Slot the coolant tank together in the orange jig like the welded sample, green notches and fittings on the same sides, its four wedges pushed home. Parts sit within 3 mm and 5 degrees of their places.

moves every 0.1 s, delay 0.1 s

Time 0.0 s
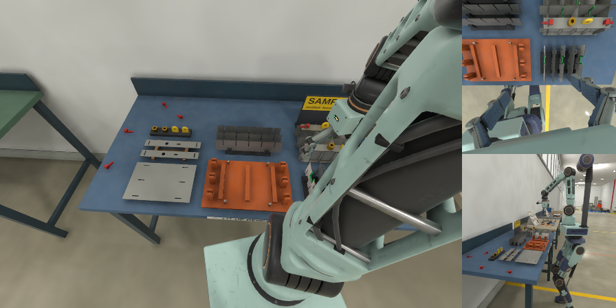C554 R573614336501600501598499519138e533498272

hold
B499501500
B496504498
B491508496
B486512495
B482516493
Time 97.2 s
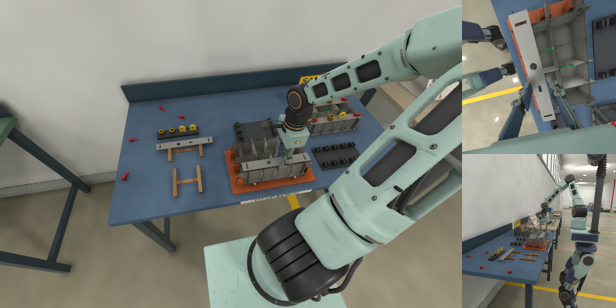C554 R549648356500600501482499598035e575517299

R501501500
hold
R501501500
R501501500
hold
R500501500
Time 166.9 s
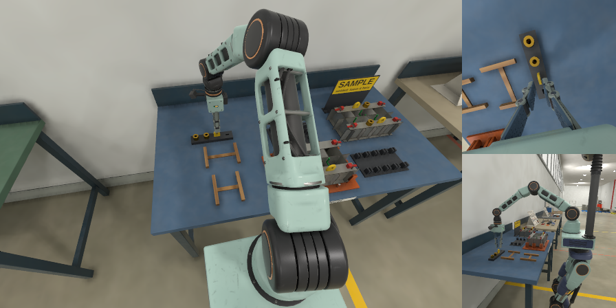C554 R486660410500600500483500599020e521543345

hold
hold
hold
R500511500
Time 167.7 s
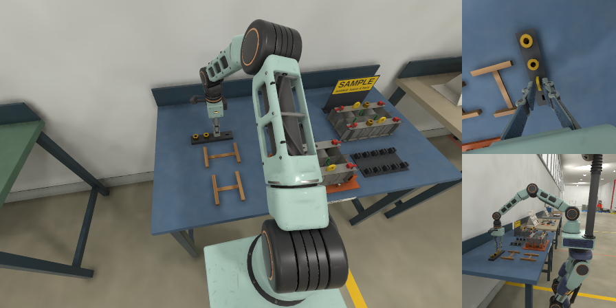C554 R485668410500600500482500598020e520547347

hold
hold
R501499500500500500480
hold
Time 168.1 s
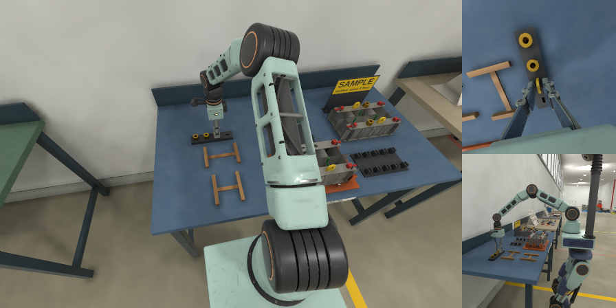C554 R485670410500600501482499598020e520548348

hold
hold
hold
hold
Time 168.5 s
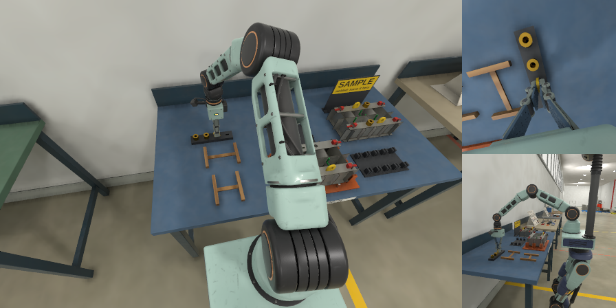C554 R486670410500600501482499598005e520548348

hold
hold
R500487500
R504474499
R520468492
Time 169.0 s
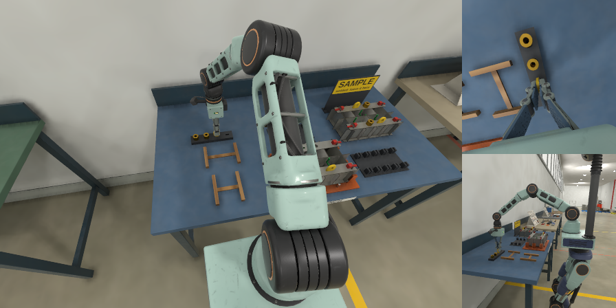C554 R486666410500600501482499598005e521547347

R538471485
R551475480
R556480477
R559482476
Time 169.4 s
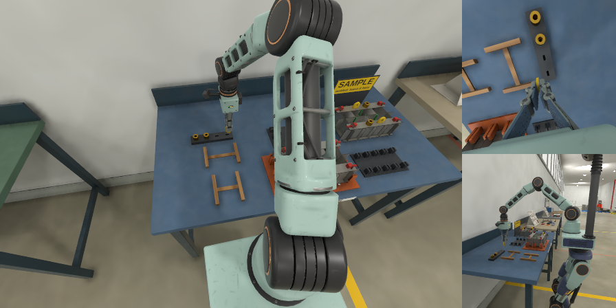C554 R506654402500600502482498598005e534530336

R560482477
R560482477
R560482476
R558482477
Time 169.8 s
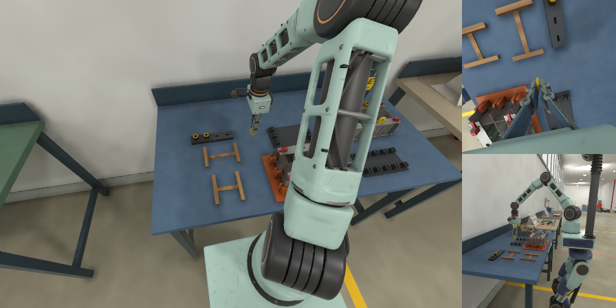C554 R529647393500600501482498598005e544522327

R558483477
R558486477
R560490477
R557499477
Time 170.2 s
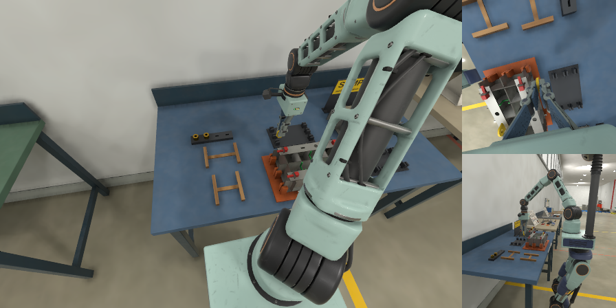C554 R555640382500600501482499598005e554515315

R549508480
R535514487500501499500
R520515493
R507509497
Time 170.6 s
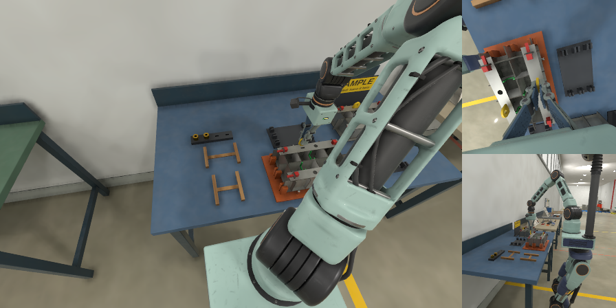C554 R574644375500600501483499598005e562515309

hold
hold
R500500500
hold
hold
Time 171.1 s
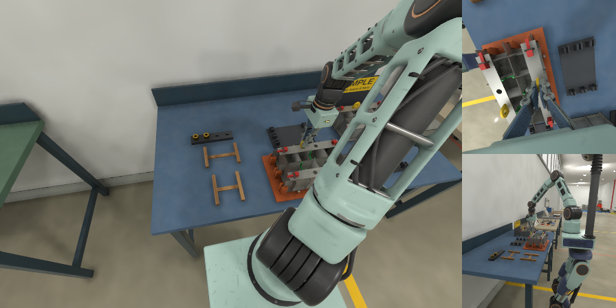C554 R575645374501600501483499598005e563516310

hold
R500501501
R501503501
R501504500
R500504500
hold
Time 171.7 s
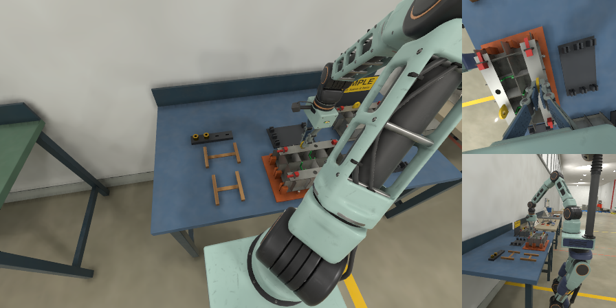C554 R575646374501600501483499598005e564517310

hold
R500502499
R500500499
hold
hold
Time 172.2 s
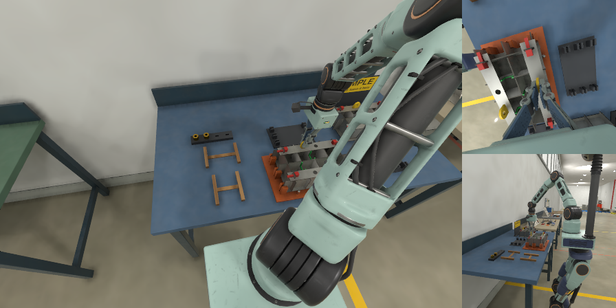C554 R575646374501600501483499598005e564516310

R500501500
R501502500
hold
R500501500
hold
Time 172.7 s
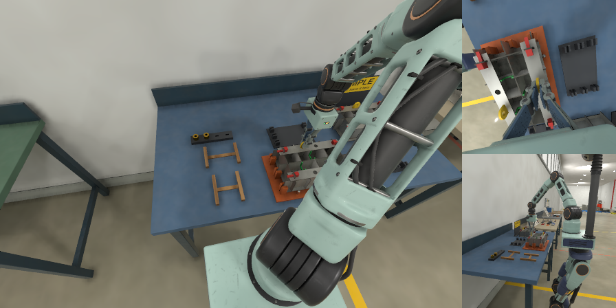C554 R575647374501600501483499598005e564517311

hold
R500504500
R500507500
R500506500
hold
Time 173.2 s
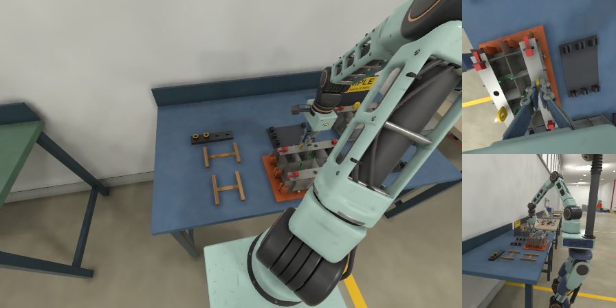C554 R575649374501600501483499598005e564518311

hold
R500502500500500500510
hold
hold
hold
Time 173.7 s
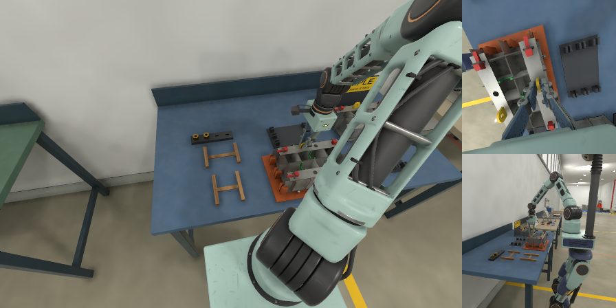C554 R575649374500600501483499598016e565518312

R500492500
R500480500
R491474503500500500520
R475475508
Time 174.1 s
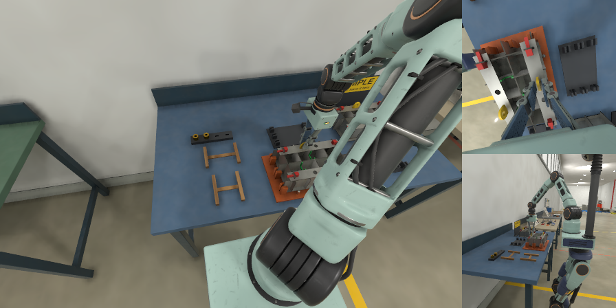C554 R575644374501600501483499599016e562515308

R459486514
R448500518e485502514
R443511518
R442515519
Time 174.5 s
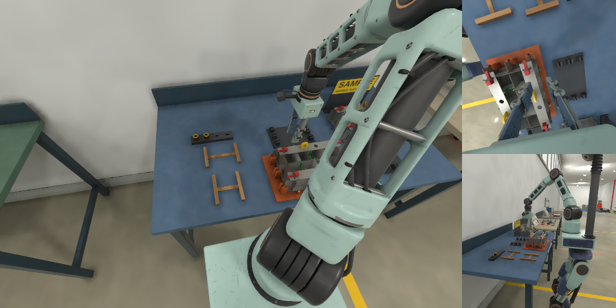C554 R559639380501600501483499598036e557514311

R441516519
R441517519
R441517519
R441516519
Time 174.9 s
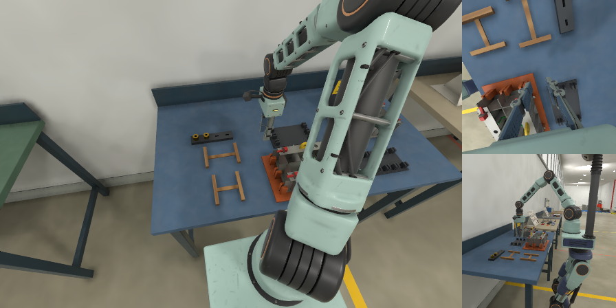C554 R534646388501600500483500598036e547519323

R442516519
R443516519
R441516519
R440516519
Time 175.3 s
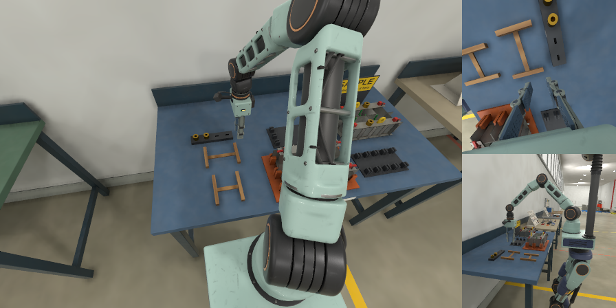C554 R508653397501600500483500599036e535528334

R444515518
R445515518
R455513515
R469511510
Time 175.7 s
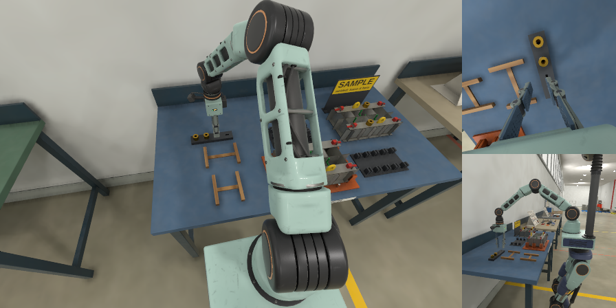C554 R482660405500600500483500599036e520540343

R482507506501499501500
hold
hold
hold
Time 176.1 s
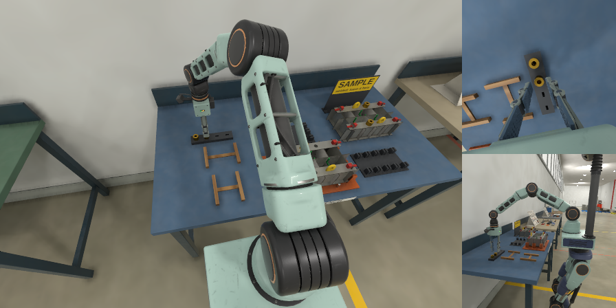C554 R473663408500600500482500598036e514546346

hold
hold
R500508500
R500516500
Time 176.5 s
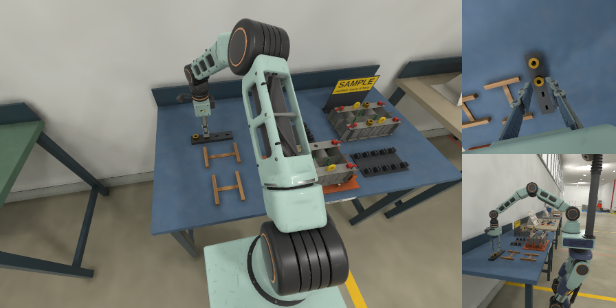C554 R473663408500600501482499598036e514546346

R500518501
R500514501
R500508500
hold
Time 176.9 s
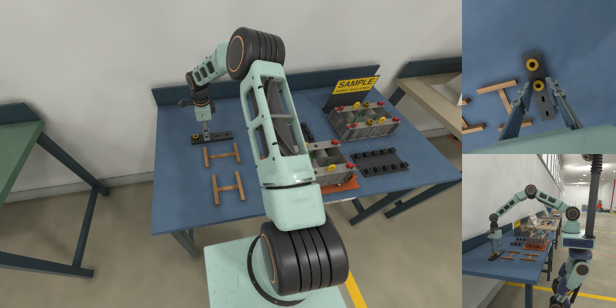C554 R473670408500600501482499598036e513550347

hold
R500500500500501500464
hold
R500500500500500500500
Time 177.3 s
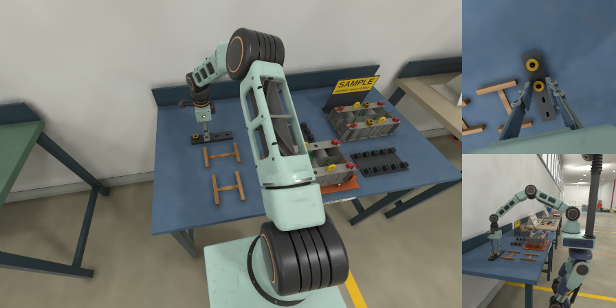C554 R473671408500600501483499599025e513550347

hold
hold
hold
hold
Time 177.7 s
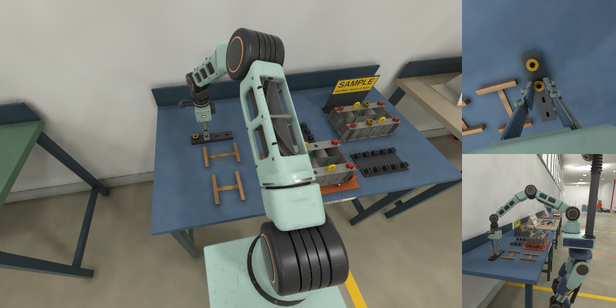C554 R473670408500600501483499598024e513550347

hold
R501487499
R504474497
R519469489
R536472479
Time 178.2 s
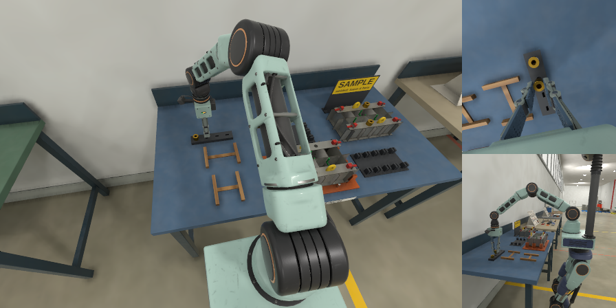C554 R475663407500600501482499598024e515546346

R547477473
R553480470
R554482469
R554482469
